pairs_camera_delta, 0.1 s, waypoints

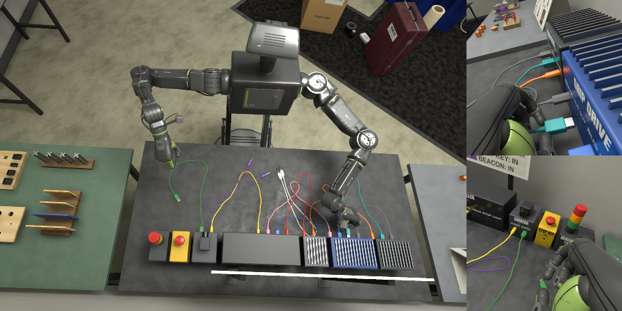R -227 20 1100, 33 41 85, -8 91 -41, 4, tips 17 33 106, 18 61 108, 6 44 74, -10 40 66, -21 39 59. L 521 335 1216, 5 75 66, -100 9 -3, 4, tips 17 -33 106, 18 -59 109, 6 -45 64, -11 -43 56, -22 -41 51. Base. Camera 1258, 6 -40 -92

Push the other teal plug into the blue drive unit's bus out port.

R: position x=+0 y=-1 z=+0 rotation rx=-0.4 ry=-0.1 rz=-0.1 thumb thumb_x=+0 thumb_y=+0 thumb_z=+0 index index_x=+0 index_y=+0 index_z=+0 middle middle_x=+0 middle_y=+0 middle_z=+0 ring ring_x=+0 ring_y=+0 ring_z=+0 little little_x=+0 little_y=+0 little_z=+0 | L: position x=+0 y=+11 z=-5 rotation rx=+0.0 ry=+0.2 rz=-0.2 grip=-4 thumb thumb_x=+1 thumb_y=-6 thumb_z=-3 index index_x=+1 index_y=+7 index_z=-3 middle middle_x=+0 middle_y=+0 middle_z=+0 ring ring_x=+0 ring_y=+0 ring_z=+0 little little_x=+1 little_y=+1 little_z=+1 | base forward=+0 left=+0 turn_left=+0.0
